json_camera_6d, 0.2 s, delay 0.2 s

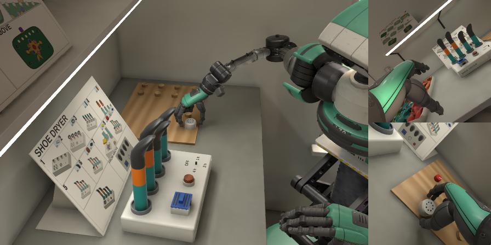R 26 -3 1432, -1 84 54, -100 4 -8, 59, tips 15 10 125, 24 84 126, 6 84 125, -10 41 66, -21 39 59. L 248 229 766, -59 56 58, 75 65 14, 96, tips 15 12 123, 21 -106 124, 4 -106 125, -13 -107 122, -28 -104 102. Base. Camera 806, 1 -84 -54
{"right": {"position": [0.026, -0.003, 1.432], "rotation": [0.095, 0.540, -0.836, -0.995, 0.045, -0.084], "gripper": 0.059, "thumb": [0.015, 0.010, 0.125], "index": [0.024, 0.084, 0.126], "middle": [0.006, 0.084, 0.125], "ring": [-0.010, 0.041, 0.066], "little": [-0.021, 0.039, 0.059]}, "left": {"position": [0.248, 0.229, 0.766], "rotation": [0.300, -0.511, 0.805, 0.746, 0.652, 0.136], "gripper": 0.096, "thumb": [0.015, 0.012, 0.123], "index": [0.021, -0.106, 0.124], "middle": [0.004, -0.106, 0.125], "ring": [-0.013, -0.107, 0.122], "little": [-0.028, -0.104, 0.102]}, "base": [0.000, 0.000, 0.000]}

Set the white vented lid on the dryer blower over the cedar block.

{"right": {"position": [0.025, 0.000, 1.433], "rotation": [0.093, 0.541, -0.836, -0.996, 0.043, -0.083], "gripper": 0.056, "thumb": [0.015, 0.012, 0.125], "index": [0.024, 0.081, 0.126], "middle": [0.006, 0.081, 0.125], "ring": [-0.010, 0.041, 0.066], "little": [-0.022, 0.039, 0.059]}, "left": {"position": [0.248, 0.229, 0.766], "rotation": [0.300, -0.512, 0.805, 0.746, 0.652, 0.137], "gripper": 0.096, "thumb": [0.015, 0.012, 0.123], "index": [0.021, -0.106, 0.124], "middle": [0.004, -0.106, 0.125], "ring": [-0.013, -0.107, 0.122], "little": [-0.028, -0.104, 0.102]}, "base": [0.000, 0.000, 0.000]}
